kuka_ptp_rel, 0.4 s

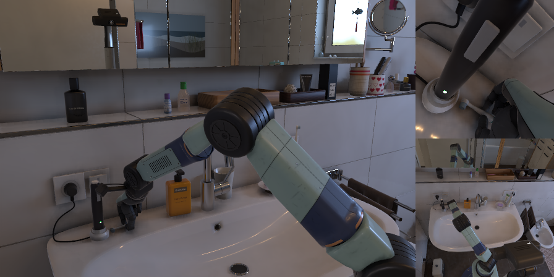R joints -42 46 -27 77 6 26 24, 665 268 -3, 0 0 -100, 100 0 0, 1, tips 18 33 106, 19 54 108, 6 43 71, -10 40 63, -21 39 57. Camera -279 554 501, 83 -50 -23, -52 -86 0

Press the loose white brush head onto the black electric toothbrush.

PTP_REL {A1 -0.45, A2 -2.49, A3 -0.47, A4 2.28, A5 1.12, A6 -2.37, A7 1.73}
GRIP(0.0)
SET_middle({middle_x 0.0, middle_y 0.1, middle_z -2.9})
SET_ring({ring_x 0.1, ring_y -0.1, ring_z -2.8})
SET_little({little_x -0.2, little_y 1.1, little_z -2.1})
